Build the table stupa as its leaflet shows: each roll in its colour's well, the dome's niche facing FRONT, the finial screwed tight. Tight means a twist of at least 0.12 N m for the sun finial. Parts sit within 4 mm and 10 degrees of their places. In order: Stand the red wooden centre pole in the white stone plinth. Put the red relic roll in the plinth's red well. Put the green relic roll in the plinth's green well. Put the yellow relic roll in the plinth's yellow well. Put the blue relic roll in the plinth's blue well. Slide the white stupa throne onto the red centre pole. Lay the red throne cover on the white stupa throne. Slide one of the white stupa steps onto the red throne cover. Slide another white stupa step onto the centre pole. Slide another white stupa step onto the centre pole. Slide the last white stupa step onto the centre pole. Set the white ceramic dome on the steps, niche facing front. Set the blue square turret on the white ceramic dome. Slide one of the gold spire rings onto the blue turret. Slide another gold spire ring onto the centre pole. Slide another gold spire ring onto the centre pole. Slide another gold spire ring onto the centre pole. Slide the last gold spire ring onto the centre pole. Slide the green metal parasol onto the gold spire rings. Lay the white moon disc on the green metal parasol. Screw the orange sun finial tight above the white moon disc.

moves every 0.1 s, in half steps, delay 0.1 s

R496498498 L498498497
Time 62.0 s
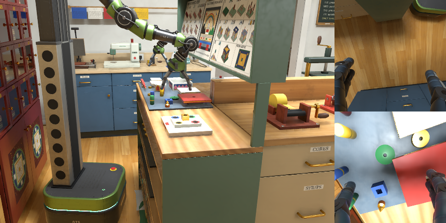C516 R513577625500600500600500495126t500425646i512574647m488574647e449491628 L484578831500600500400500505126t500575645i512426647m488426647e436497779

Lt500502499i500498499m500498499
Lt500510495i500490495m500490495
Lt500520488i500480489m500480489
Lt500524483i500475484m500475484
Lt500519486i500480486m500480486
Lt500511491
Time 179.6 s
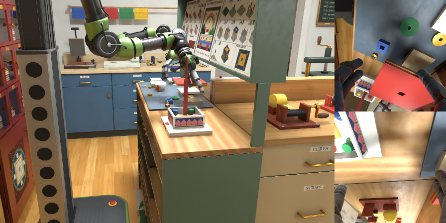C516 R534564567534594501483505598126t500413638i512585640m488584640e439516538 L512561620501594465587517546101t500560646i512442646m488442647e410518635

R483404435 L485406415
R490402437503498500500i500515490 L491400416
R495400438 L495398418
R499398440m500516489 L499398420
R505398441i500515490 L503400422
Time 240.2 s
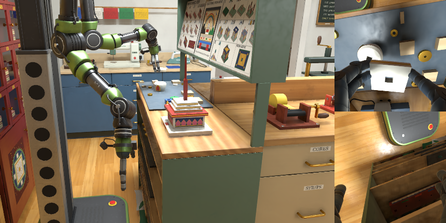C516 R465628492504598521502479598126t500412637i512587638m488587638e407517537 L487563697519598499508499600063t500540644i512459646m488459646e402518635

L527438374499534498500
L527438374498534501500
L528438375498534501500
L528438375497534500500
L526438377497534500500
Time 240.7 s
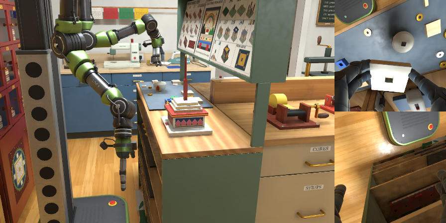C516 R465628492504598521502479598126t500412637i512587638m488587638e407517537 L492552673518598495529499596063t500540644i512459646m488459646e397518634

L523436376497534500500
L522434375499536498500
L522432375499536498500
L523434376498534501500
L526438379498534501500
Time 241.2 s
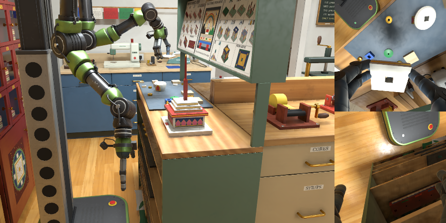C516 R465628492504598521502479598126t500412637i512587638m488587638e407517537 L497537644517598491554499584063t500540644i512459646m488459646e400518635

L529440380497534500500
L526442377497534500500
L527446374497534500500
L528450372498534501500
L530454371500534500500
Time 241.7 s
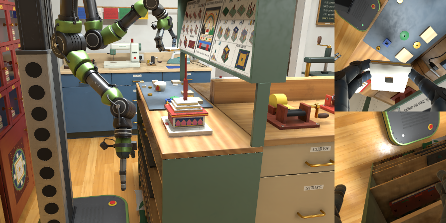C516 R465628492504598521502479598126t500412637i512587638m488587638e407517537 L503525618514598487572500569063t500540644i512459646m488459646e412518632

L531458370500534500500
L532464367499534498500
L531466366497534500500
L528470365497534500500
L529472367497534500500
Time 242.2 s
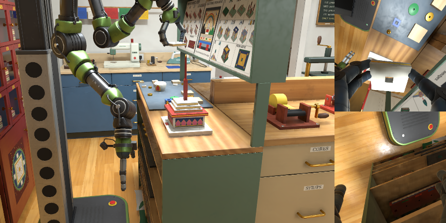C516 R465628492504598521502479598126t500412637i512587638m488587638e407517537 L508518593510598485586499551063t500540644i512459646m488459646e427514622

L529478367497532500500
L531480366499532498500
L529484364499528498500
L529490364499524498500
L528498372497518500500
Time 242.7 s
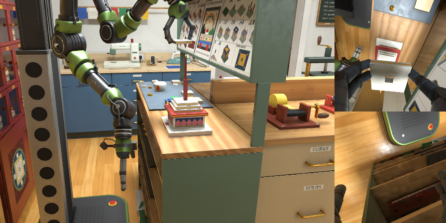C516 R465628492504598521502479598126t500412637i512587638m488587638e407517537 L515513565506598482596500530063t500540644i512459646m488459646e438507609

L524506386497514500500
L519514410
L513524437499504498500
L507524467
L502518486
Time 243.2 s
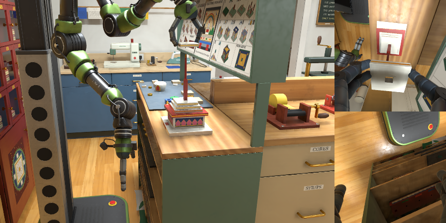C516 R465628492504598521502479598126t500412637i512587638m488587638e407517537 L520514539503598481598500518063t500540644i512459646m488459646e444499597

hold
hold
hold
hold
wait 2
L496496505
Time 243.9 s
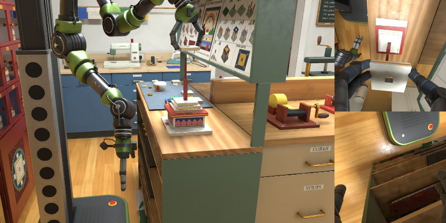C516 R465628492504598521502479598126t500412637i512587638m488587638e407517537 L521517537504598481598500518063t500540644i512459646m488459646e444499597

L495496506
hold
hold
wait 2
L490502497497502502500
L485506494495502504500
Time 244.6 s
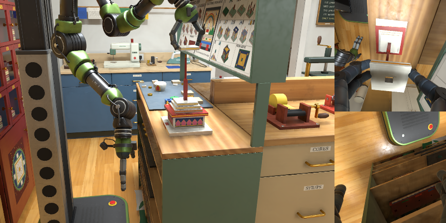C516 R465628492504598521502479598126t500412637i512587638m488587638e407517537 L520517537504598481598500518063t500540644i512459646m488459646e443500597

L484520495
L489536499497500502500
L494564502
L498586504
L499602506
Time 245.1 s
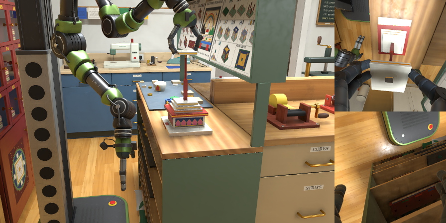C516 R465628492504598521502479598126t500412637i512587638m488587638e407517537 L518523536501598479598502517063t500540644i512459646m488459646e442501599

L496606505
L498590504
L498572504
L500552503
L500546503
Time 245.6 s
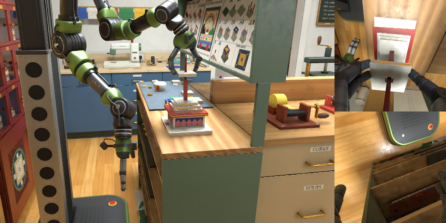C516 R465628492504598521502479598126t500412637i512587638m488587638e407517537 L519543537501598479598503517063t500540644i512459646m488459646e438505602

L502554506
L505570509
L502580509t500466491m500531492
L498582507
L495568504
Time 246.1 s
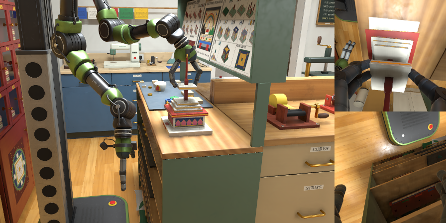C516 R465628492504598521502479598126t500412637i512587638m488587638e407517537 L520554537501598479598503517063t500540644i512459646m488459646e437505604

L497552502
L496530501
L497516500t500474495i500523496m500524496
Lt500491499i500508500m500508499
Lt500501500i500499501m500499500
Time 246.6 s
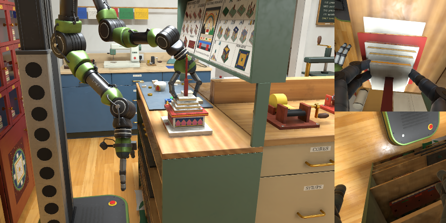C516 R465628492504598521502479598126t500412637i512587638m488587638e407517537 L520565538501598479598503517063t500540645i512460646m488460646e437505604

Lt500502500i500498501m500498500
Lt500502500i500496501m500497500
Lt500503500i500495501m500496500
Lt500513500i500486501m500488500
Lt500511500i500484501
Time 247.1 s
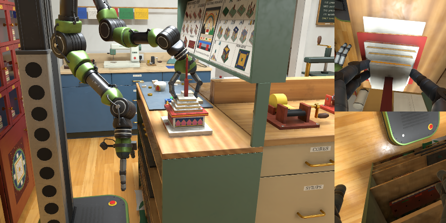C516 R465628492504598521502479598126t500412637i512587638m488587638e407517537 L520566537500598479598503517069t500543645i512458645m488456646e438505603

Lt500508501i500482501m500493500
L496500501500500497500i500495500
Li500502500
Li500505500
hold
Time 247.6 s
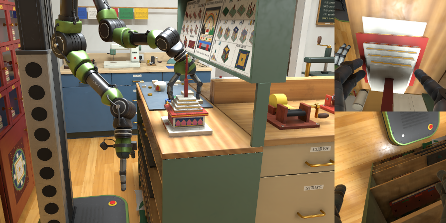C516 R465628492504598521502479598126t500412637i512587638m488587638e407517537 L519567537501598479598503517092t500554646i512443647m488446647e437506604

hold
L495488514t500501500
L492478532
L483478566500498500500
L474488598500494500500
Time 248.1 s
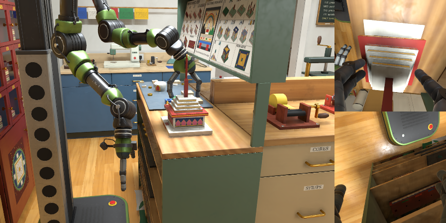C516 R466628492504598521502479598126t500412637i512587638m488587638e407517537 L519565540501598479598502517091t500555646i512446647m488446647e436506605

L470496622499484498500
L470500632497472500500
L469500634496460498500
L471498633496452498500
L470498632496446498500
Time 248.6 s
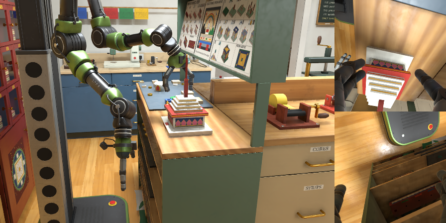C516 R465628492504598521502479598126t500412637i512587638m488587638e407517537 L514564565506597477594502534092t500555646i512446647m488446647e424514619

L470496632498444497500
L467496631498442497500
L464494631496442495500
L463492629496442495500
L462490628499444496500
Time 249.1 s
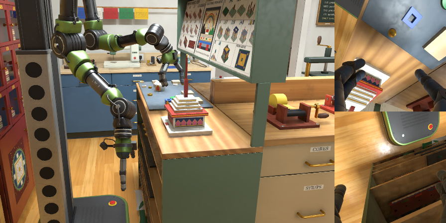C516 R465628492504598521502479598126t500412637i512587638m488587638e407517537 L508563593517596479573502569092t500555646i512446647m488446647e411518631

L466488630499444496500
L468490633499444496500
L471494633499442496500
L473502632501442494500
L473512632501442494500
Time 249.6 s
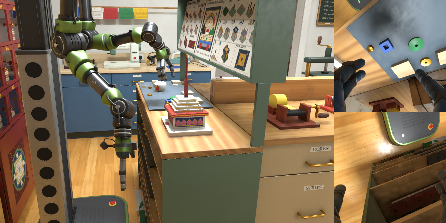C516 R465628492504598521502479598126t500412637i512587638m488587638e407517537 L503561621528595486539502592092t500555646i512446647m488446647e399518636

L471518630501442494500
L471524630501442494500
L470528629504442495500
L469530627504444495500
L469530627504444495500
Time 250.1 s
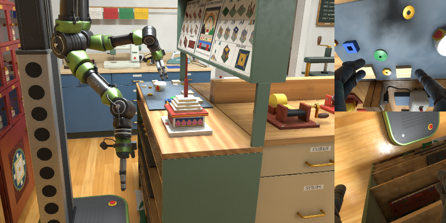C516 R465628492504598521502479598126t500412637i512587638m488587638e407517537 L498566649535594499498501600092t500555646i512446647m488446647e393518636

L469532627504450495500
L471534626502458496500
L474534613503470498500
L478530600502482499500
L482524579
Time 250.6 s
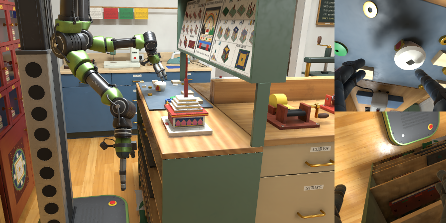C516 R465628492504598521502479598126t500412637i512587638m488587638e407517537 L492573675536593511468501595092t500555646i512446647m488446647e393518634

L487520558503496500500
L491512534
hold
hold
hold
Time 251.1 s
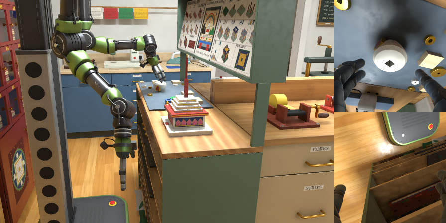C516 R465628492504598521502479598126t500412637i512587638m488587638e407517537 L490576685535593513465500594092t500555646i512446647m488446647e395518633

hold
hold
hold
L499500498
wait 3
L499506498500492500500
L498514497499484498500
L498530497
L499540498
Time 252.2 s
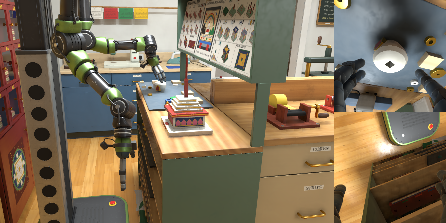C516 R465628492504598521502479598126t500412637i512587638m488587638e407517537 L490577684535593514462500592092t500555646i512446647m488446647e396518633

L497544500
L498536501500498500500t500496500i500504500m500504500
L498524501i500505500m500505500
L500514500t500496500i500505500m500505500
Lt500496500i500505500m500505500
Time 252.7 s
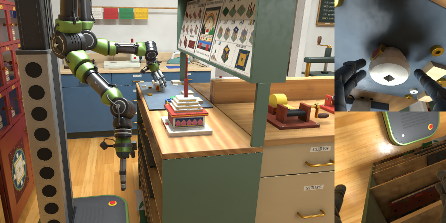C516 R465628492504598521502479598126t500412637i512587638m488587638e407517537 L490585684535593515458501591087t500553646i512449647m488449647e397518634

Lt500496500i500505500m500505500
Lt500496500i500505500m500505500
Lt500495500i500505500m500505500
Lt500495500i500505500m500505500
Lt500495500i500505500m500505500
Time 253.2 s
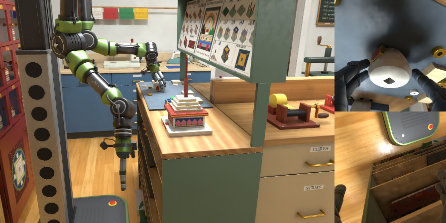C516 R465628492504598521502479598126t500412637i512587638m488587638e407517537 L491586684535593515458501591076t500548646i512455646m488455646e398518634

Lt500495500i500505500m500501500
Lt500494500i500505500m500505500
Lt500480497i500515498m500516498
Lt500467492i500525496m500526496
Lt500464490i500528494m500528494
Lt500464489i500530493m500531493
L497486500
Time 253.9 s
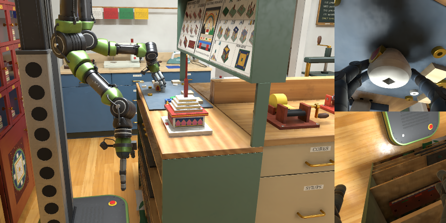C516 R465628492504598521502479598126t500412637i512587638m488587638e407517537 L490586684535593515458501591066t500541645i512459646m488458646e398518634

L496462501t500465490i500531493
L498432494
L501408484500502500500
L508396461500504500500
L513398432500510500500
